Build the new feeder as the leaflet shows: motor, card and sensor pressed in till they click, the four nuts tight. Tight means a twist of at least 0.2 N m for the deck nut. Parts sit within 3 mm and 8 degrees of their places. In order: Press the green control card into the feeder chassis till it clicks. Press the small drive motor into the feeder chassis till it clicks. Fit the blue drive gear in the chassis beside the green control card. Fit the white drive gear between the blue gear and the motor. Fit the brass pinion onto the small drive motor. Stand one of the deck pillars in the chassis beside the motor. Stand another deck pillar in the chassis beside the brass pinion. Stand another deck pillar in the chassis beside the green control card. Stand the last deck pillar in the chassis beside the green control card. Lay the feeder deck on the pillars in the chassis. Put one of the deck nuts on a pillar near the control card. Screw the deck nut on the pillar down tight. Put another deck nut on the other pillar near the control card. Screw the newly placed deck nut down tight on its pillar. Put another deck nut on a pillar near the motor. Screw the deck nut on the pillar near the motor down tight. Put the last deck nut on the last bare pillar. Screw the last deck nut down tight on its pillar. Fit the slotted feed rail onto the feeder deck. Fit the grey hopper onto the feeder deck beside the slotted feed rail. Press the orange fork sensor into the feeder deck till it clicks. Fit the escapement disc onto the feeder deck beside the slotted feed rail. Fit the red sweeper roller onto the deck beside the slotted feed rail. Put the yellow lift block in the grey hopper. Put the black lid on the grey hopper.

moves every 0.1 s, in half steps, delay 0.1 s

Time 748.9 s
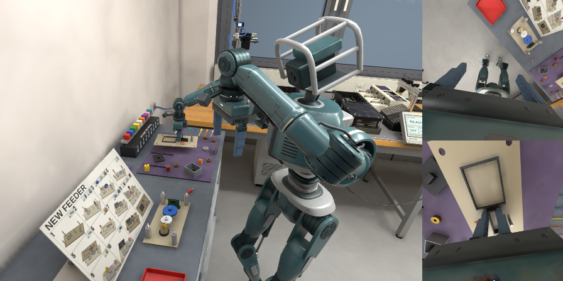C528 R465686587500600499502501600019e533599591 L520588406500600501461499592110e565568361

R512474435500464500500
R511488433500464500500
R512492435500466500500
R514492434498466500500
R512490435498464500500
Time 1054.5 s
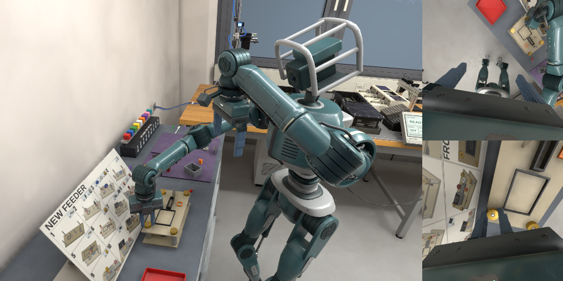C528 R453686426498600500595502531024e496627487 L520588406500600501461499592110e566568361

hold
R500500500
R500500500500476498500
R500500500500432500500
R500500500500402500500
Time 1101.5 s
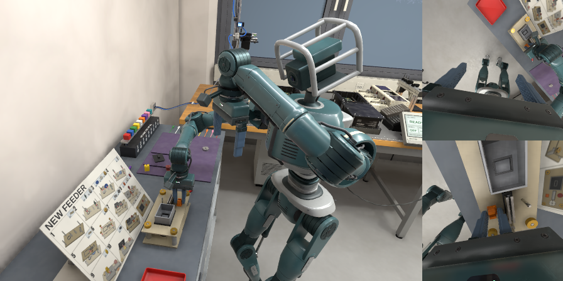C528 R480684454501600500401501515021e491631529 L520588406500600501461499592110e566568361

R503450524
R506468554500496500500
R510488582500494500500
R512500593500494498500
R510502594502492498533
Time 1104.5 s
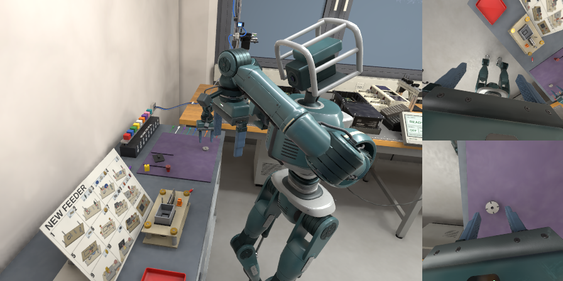C528 R505689587501600500402501480054e559582594 L520588406500600501461499592110e566568361

R501524506500498500500
R500514502
R500508500
hold
hold
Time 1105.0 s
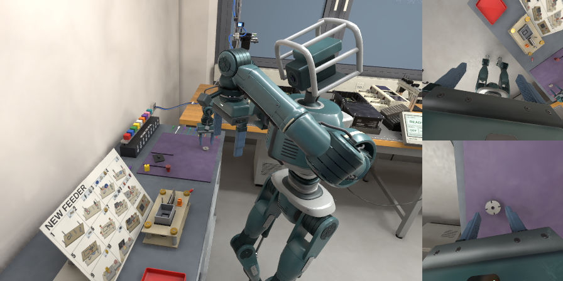C528 R505694588501600500402501479054e556584594 L520588406500600501461499592110e566568361

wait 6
R500504498500500500494
R500508498
R500514500
R500518500
R500522500
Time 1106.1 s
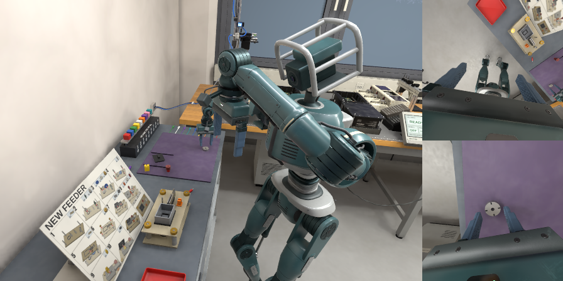C528 R505695588501600500402501479048e555584594 L520588406500600501461499592110e566568361

R498522500
R498520498
R500516500
R502512500
R500508500
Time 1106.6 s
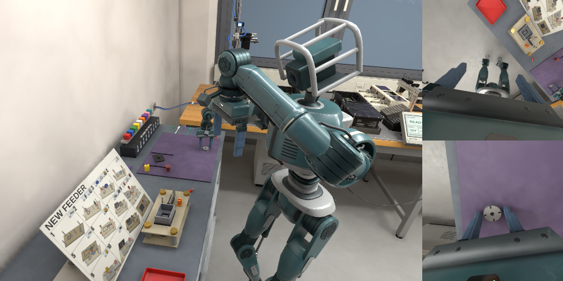C528 R505701588501600500402501479048e551587594 L520588406500600501461499592110e566568361

R500504500
hold
R502502500
R500502500500500500460
R500500500500500500460
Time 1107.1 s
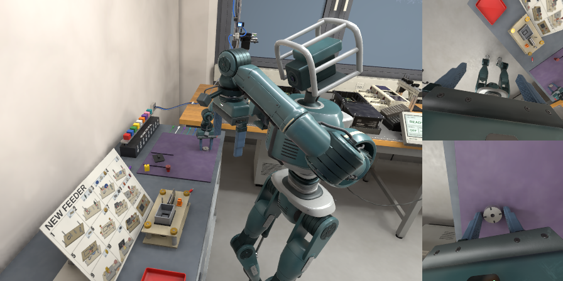C528 R505702588501600500402501479047e551588594 L520588406500600501461499592110e566568361

R500500500500500500460
R500500500500500500490
R500500500500500500490
R500500500500500500490
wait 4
R500488500
R500472500
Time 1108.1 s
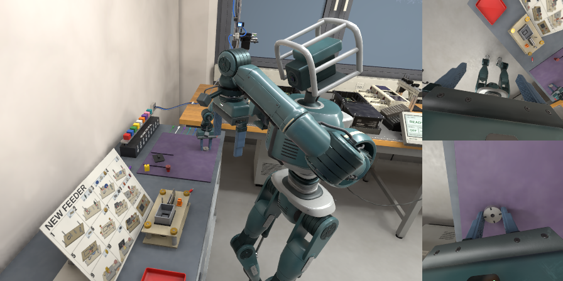C528 R505702588501600500402501479037e550588594 L520588406500600501461499592110e566568361

R499452494
R495440483500502500500e535480499
R485444454500504498500
R476458427500506500500
R471472412500508500500
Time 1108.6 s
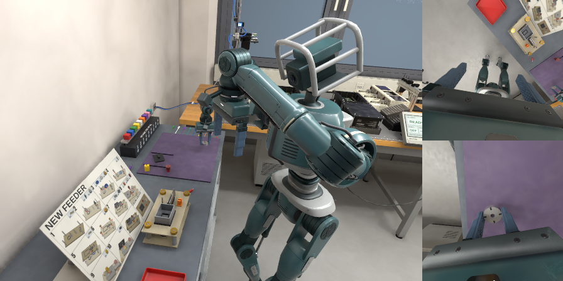C528 R503689581501600500402501481037e557583594 L520588406500600501461499592110e566568361

R469478406500508500500
R469482404500508500500
R469482406500508500500
R467482405500508500500
R467482403498508500500
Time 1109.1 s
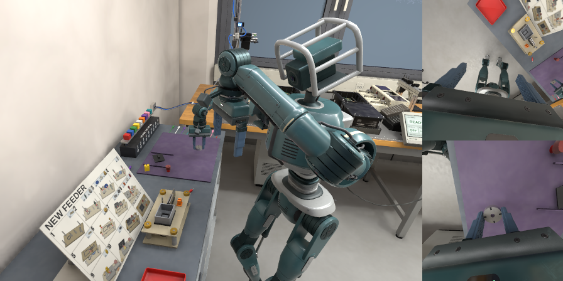C528 R495683556502600500401502488037e548587594 L520588406500600501461499592110e566568361

R469482404498508500500
R469482404500508500500
R469482406500508500500
R471484404500508500500
R473486403500508500500
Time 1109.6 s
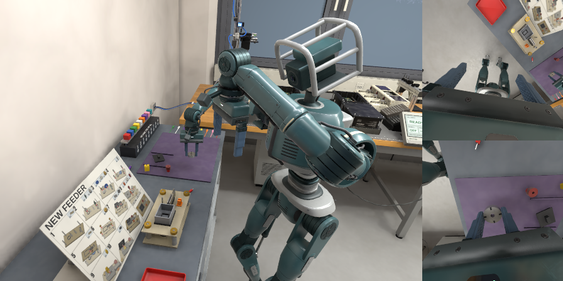C528 R486678530502600500400502496037e531601590 L520588406500600501461499592110e566568361

R475488401500510500500
R477488401498510500500e425548439
R479490402498508500500
R479490402500508500500
R479492404500508500500
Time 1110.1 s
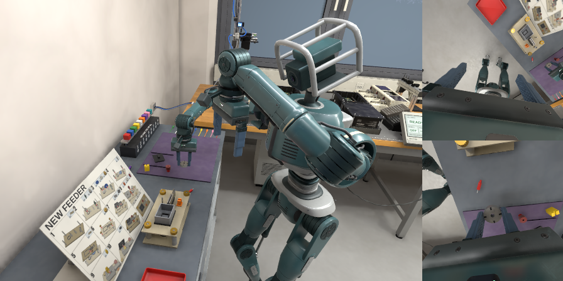C528 R480675506502600499400502503037e511615576 L520589406500600501461499592110e566568361

R481492402500508502500
R483492401500508502500
R482492408498508500500
R484494418498508500500
R487500435500506500500
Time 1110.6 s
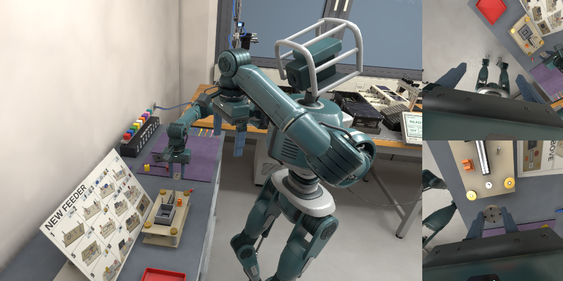C528 R474673478502600499401502512037e496623553 L520588406500600501461499592110e566568361

R492504449500504500500
R495510464
R498514478
R498514490
R499508496
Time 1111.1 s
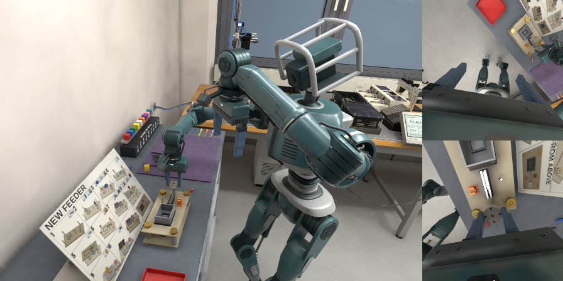C528 R472675467502600499401502515037e492626541 L520588406500600501461499592110e566568361

R500504500
R500502500
hold
R500500500
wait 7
R500500500500502500500
R500504500
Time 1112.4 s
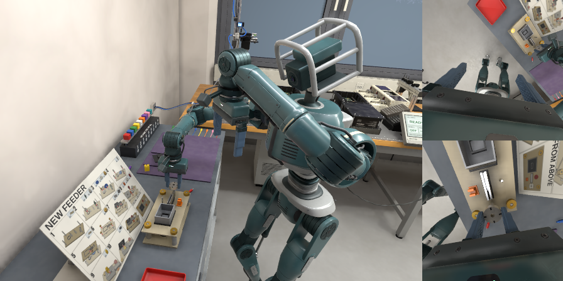C528 R472676467502600499401502515037e492626540 L520588406500600501461499592110e566568361

R500506500
R502506500
R502506500
R500506500
R500506500
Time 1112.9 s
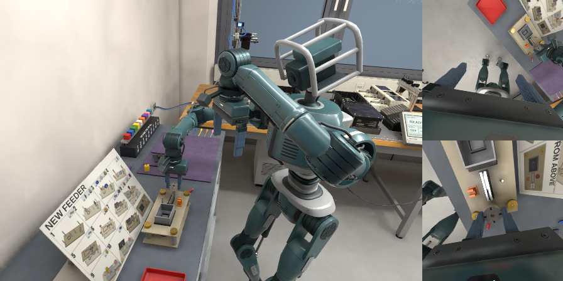C528 R473677467502600499401502515037e492627540 L520588406500600501461499592110e566568361

R500506500
R500506500
R500506500
R500506500
R500508500
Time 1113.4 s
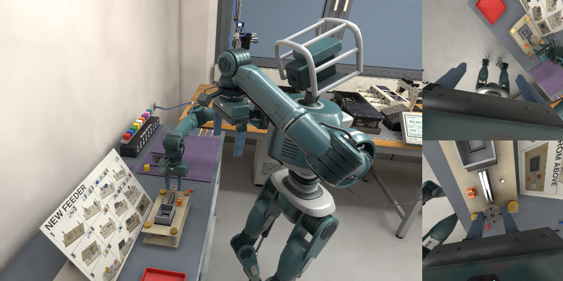C528 R472679467502600499401502515037e492627540 L520588406500600501461499592110e566568361

R500510500
R500510500
R500508500
R500508500
R500510500
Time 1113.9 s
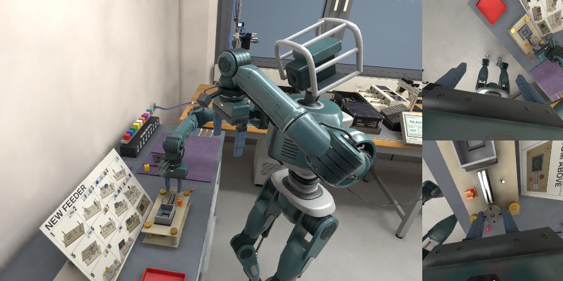C528 R472682467502600499401502515037e493628540 L520588406500600501461499592110e566568361

R500510500
R500508500
R500500500
hold
hold
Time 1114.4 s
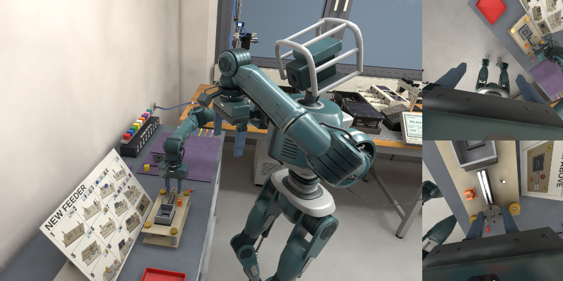C528 R472682467502600499401502515037e493629540 L520589406500600501461499592110e566568361

hold
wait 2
R500500500500500500514
R500500500500500500510
hold
hold
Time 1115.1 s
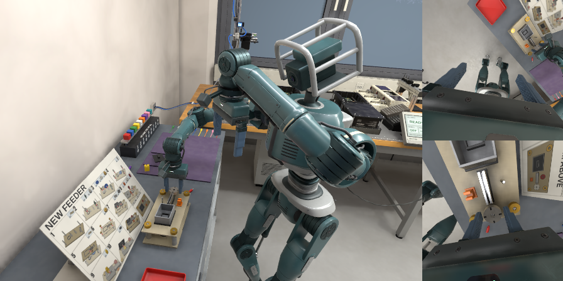C528 R472682467502600499401502515047e493629540 L520588406500600501461499592110e566568361

R500494500
R500484500
R498474509500498500500
R495468525500492500500
R489474549500484500500
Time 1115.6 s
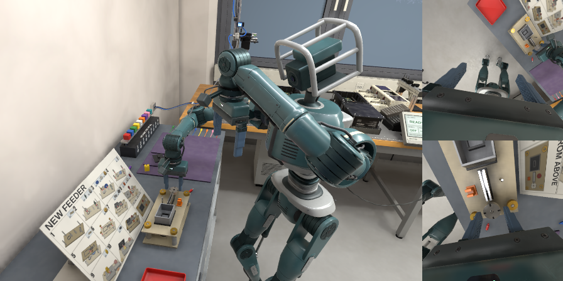C528 R472679468502600499401502515047e493628541 L520588406500600501461499592110e566568361

R484486572500476500500
R480496587500472500500
R479500590500470500500
R479502590500470500500
R479504590500470500500
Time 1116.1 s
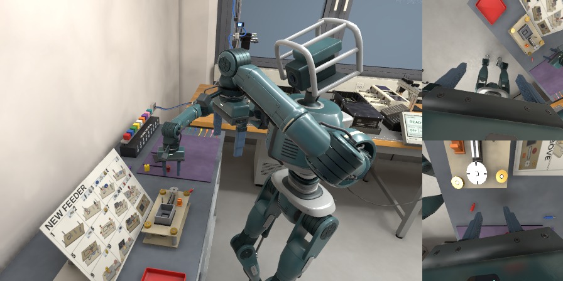C528 R468676489501600499401501490047e498622557 L520588406500600501461499592110e566568361

R479508590500468500491
R479514590502468500500
R478518588502468500500
R476520588500468500500
R479518581500468500500
